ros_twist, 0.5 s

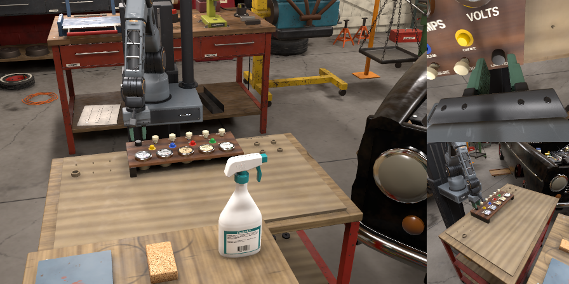R 374 -75 104, 1 0 -100, 6 -100 0, 32. Base. Camera 1925 -63 845, -88 15 -45, 17 98 0

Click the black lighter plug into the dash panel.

twist: {linear: {x: 0.015, y: 0.103, z: 0.157}, angular: {x: 0.00, y: 0.00, z: 0.00}}
gripper: {position: 0.070}
cmd_vel: {linear: {x: 0.000, y: 0.000}, angular: {z: 0.000}}
